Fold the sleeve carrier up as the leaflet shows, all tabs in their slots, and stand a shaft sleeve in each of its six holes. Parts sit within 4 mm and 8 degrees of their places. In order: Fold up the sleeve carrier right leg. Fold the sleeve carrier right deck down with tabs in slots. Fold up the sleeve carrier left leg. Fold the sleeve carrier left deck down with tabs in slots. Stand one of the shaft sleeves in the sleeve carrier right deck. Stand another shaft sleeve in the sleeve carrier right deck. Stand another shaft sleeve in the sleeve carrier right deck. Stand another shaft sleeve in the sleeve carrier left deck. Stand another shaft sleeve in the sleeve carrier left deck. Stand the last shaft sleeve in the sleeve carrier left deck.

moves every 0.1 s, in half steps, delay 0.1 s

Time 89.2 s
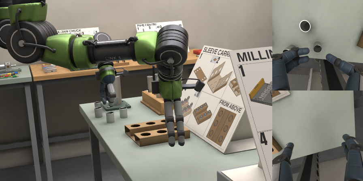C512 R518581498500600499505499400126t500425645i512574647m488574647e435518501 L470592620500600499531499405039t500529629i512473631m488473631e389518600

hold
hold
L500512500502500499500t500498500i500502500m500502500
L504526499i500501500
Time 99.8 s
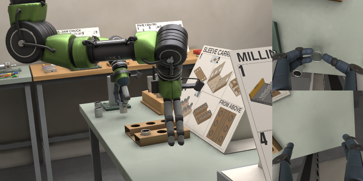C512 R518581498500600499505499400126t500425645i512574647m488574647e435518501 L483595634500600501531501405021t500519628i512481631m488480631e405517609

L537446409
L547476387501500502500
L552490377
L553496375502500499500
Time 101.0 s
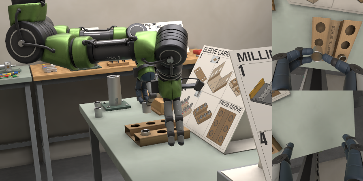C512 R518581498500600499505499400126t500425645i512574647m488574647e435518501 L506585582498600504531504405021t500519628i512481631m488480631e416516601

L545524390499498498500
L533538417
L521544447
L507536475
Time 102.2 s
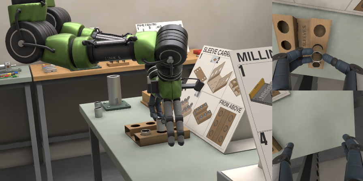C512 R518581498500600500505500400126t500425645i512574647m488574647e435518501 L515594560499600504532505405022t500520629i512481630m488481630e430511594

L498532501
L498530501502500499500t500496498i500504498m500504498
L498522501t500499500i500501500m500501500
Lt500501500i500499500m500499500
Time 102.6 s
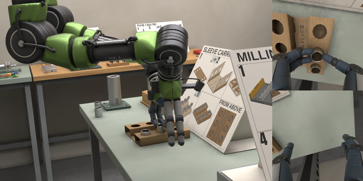C512 R518581498500600500505500400126t500425645i512574647m488574647e435518501 L515600560499600505532506406022t500520629i512482630m488481630e433509593

Lt500502500i500498500m500498500
L498496501t500504500i500496500m500497500
L498474501t500505500i500496499m500496499
L495450504t500508501i500493500m500493500
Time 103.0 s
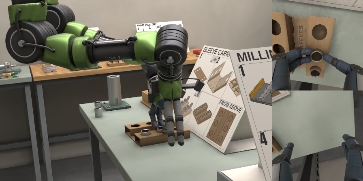C512 R518581498500600500505500400126t500425645i512574647m488574647e435518501 L515601560499600506532506406027t500522629i512479631m488478630e433509593

L481432525m500495500
L463428549498498501500t500503500
L441448579498496501500
L428470598
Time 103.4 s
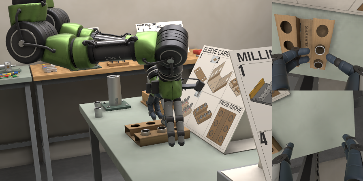C512 R518581498500600500505500400126t500425645i512574647m488574647e435518501 L512591565499600505533505406038t500529630i512473631m488473630e423513597

L419490609498496501500
L417496612498496501500
L417498612498496501500
L417498612500496500500
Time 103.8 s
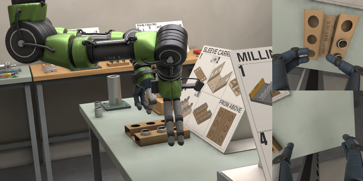C512 R518581498500600500505500400126t500425645i512574647m488574647e435518501 L500588582499600504535504406038t500528629i512473631m488473630e408517602

L417500612500496500500
L417500612500494500500
L418500613
L418500613498496501500
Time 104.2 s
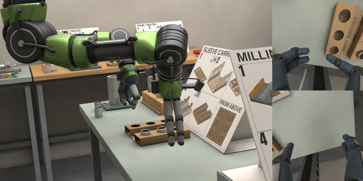C512 R518581498500600500505500400126t500425645i512574647m488574647e435518501 L489588597499600503537503407038t500528629i512473631m488473630e398518603

L420500613497496499500
L419500611498496501500
L417500612500494500500
L417500612
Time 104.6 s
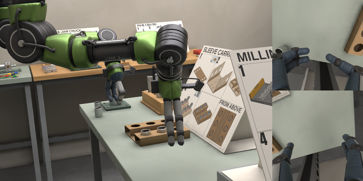C512 R518581498500600500505500400126t500425645i512574647m488574647e435518501 L474588618500600501539501408038t500528629i512473631m488473630e388518600

L419500611500496500500
L423502608500496500500
L436512589
L451520565501498502500
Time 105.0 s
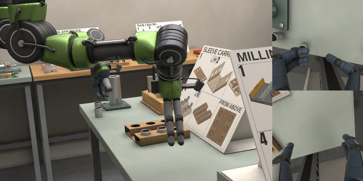C512 R518581498500600500505500400126t500425645i512574647m488574647e435518501 L463588633501600500542500409038t500528629i512473631m488473630e388518598

L470520539
hold
hold
hold
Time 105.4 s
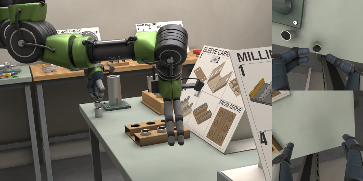C512 R518581498500600499505499400126t500425645i512574647m488574647e435518501 L457591642500600500542500409038t500528629i512473631m488473630e389518598

hold
L500488500
L500482500
L500490500
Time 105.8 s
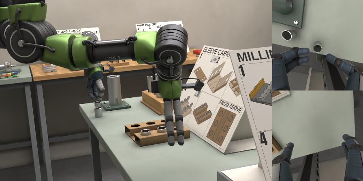C512 R518581498500600499505499400126t500425645i512574647m488574647e435518501 L457590642500600500542500409038t500528629i512473631m488473630e389518598

L497508499
L497514499
hold
hold
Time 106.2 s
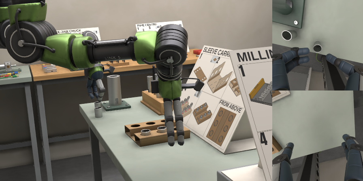C512 R518581498500600499505499400126t500425645i512574647m488574647e435518501 L457591642500600500542500409038t500528629i512473631m488473630e389518598

hold
hold
L500512500t500499500i500501500m500501500
L501524502t500496499i500503499m500502500
L501538502t500499500i500501500m500501500
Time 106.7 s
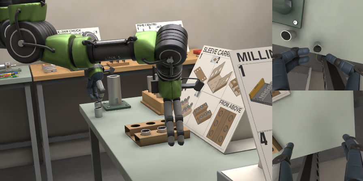C512 R518581498500600499505500400126t500425645i512574647m488574647e435518501 L457593642500600500542500409037t500527629i512473630m488473630e390518599

L501542502t500497499i500503500m500502500
L498542501t500499500i500501500m500501500
L498538501t500497499i500502499m500502499
L497526499t500501501i500500501m500500501
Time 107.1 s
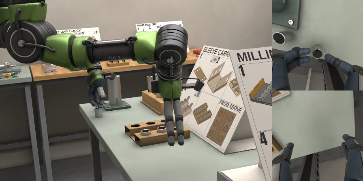C512 R518581498500600499505499400126t500425645i512574647m488574647e435518501 L457599642500600500542500409033t500525629i512475630m488475630e391518600

Li500500501
Li500499501
Lt500496500i500504500m500504500
Lt500495500i500505500m500505500
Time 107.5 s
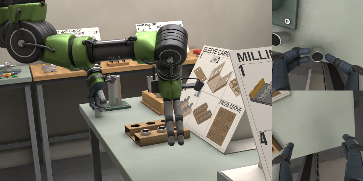C512 R518581498500600499505499400126t500425645i512574647m488574647e435518501 L457602642500600500542500409033t500525629i512475631m488475631e392518601

Lt500495500i500505500m500505500
Lt500495500i500505500m500505500
Lt500499500i500505500m500505500
Lt500501500i500505500m500500499
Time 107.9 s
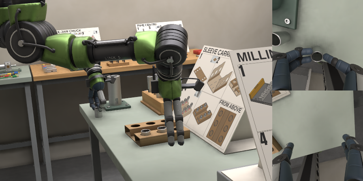C512 R518581498500600499505499400126t500425645i512574647m488574647e435518501 L457602642500600500542500409024t500521630i512481631m488480631e392518601

Lt500498499i500501499m500502499
Lt500494497i500501498m500503498
Lt500492497i500502498
Lt500494498
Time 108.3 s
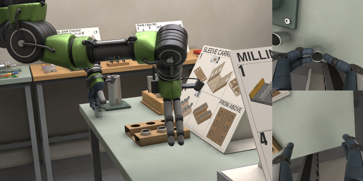C512 R518581498500600499505499400126t500425645i512574647m488574647e435518501 L457602642500600500542500409022t500520629i512481631m488480631e392518601

L498494501t500496498
L498474501m500505498
L499446498
L509416489500498500500
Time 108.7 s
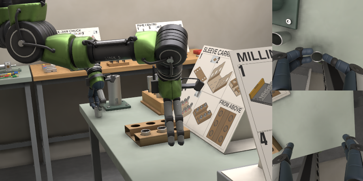C512 R518581498500600499505499400126t500425645i512574647m488574647e435518501 L457598642500600500542500409022t500520629i512481631m488480631e391518600

L521400475t500496498i500504498
L545418448500496500500t500495498
L567448425500496500500t500494498i500505498m500506498
L582476407500494500500
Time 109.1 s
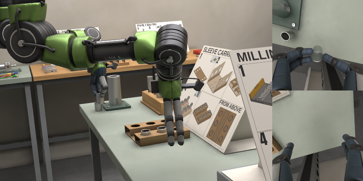C512 R518580498500600499505499400126t500425645i512574647m488574647e435518501 L463585636500600501544501410022t500519629i512481631m488480631e388518598

L588490399500494500500
L591496396500494500500
L591500396500494500500
L591500396
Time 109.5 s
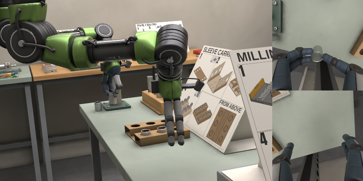C512 R518581498500600499505499400126t500425645i512574647m488574647e435518501 L478584620498600502547502412022t500519629i512481631m488480631e391518602

L591500396501494497500
L591500396501494497500
L593500396500494500500
L593498396500494500500
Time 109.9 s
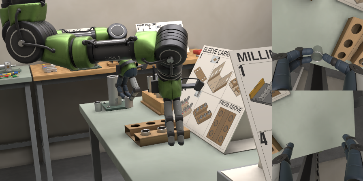C512 R518581498500600499505499400126t500425645i512574647m488574647e435518501 L493584603498600503549503413022t500519629i512481631m488480631e400518604

L593498396500494500500
L591498396499494498500
L592498398499494498500
L592498398499494498500
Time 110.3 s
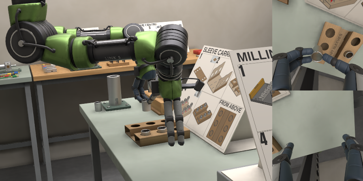C512 R518581498500600499505499400126t500425645i512574647m488574647e435518501 L508584587498600503552504415022t500519629i512481631m488480631e415516602

L592500398
L589508401502496499500
L580520408502496499500
L560536431
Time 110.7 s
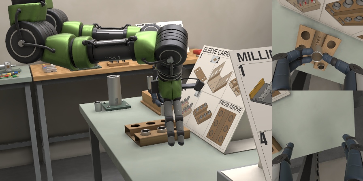C512 R518581498500600499505499400126t500425645i512574647m488574647e435518501 L522585572497600504554505416022t500519629i512481631m488480631e427512598

L537544457
L517536480
hold
hold
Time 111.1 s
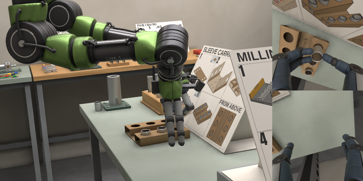C512 R518581498500600500505500400126t500425645i512574647m488574647e435518501 L528592565497600504555505417022t500519629i512481631m488480631e440506593

L496500501
hold
hold
L498510501
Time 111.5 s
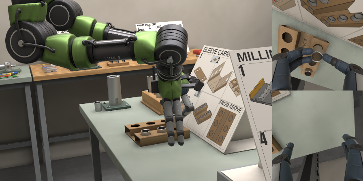C512 R518581498500600500505500400126t500425645i512574647m488574647e435518501 L528592565497600504555505417022t500519629i512481631m488480631e440505593

L498520501
L498530501497500499500
L496534501
L496534501
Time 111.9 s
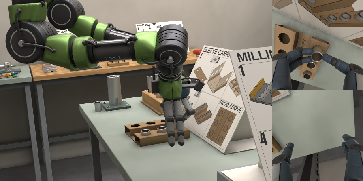C512 R518581498500600500505500400126t500425645i512574647m488574647e435518501 L528597565498600503555504417022t500519629i512481631m488480631e443504593

L498530501t500496498i500504498m500505497
L496522501t500499499i500501499m500502499
Lt500501500i500499500m500499500
Lt500502500i500498500m500498500
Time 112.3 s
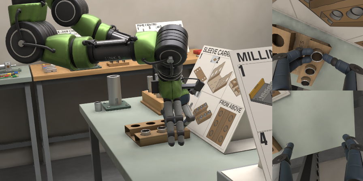C512 R518581498500600500505500400126t500425645i512574647m488574647e435518501 L528601565498600503555504417023t500520629i512481631m488480631e446502592

L496494501t500503500i500496500m500496500
L496472501t500505500i500495500m500495500
L495448504500498500500t500508500i500493500m500494500
L481430525500494500500
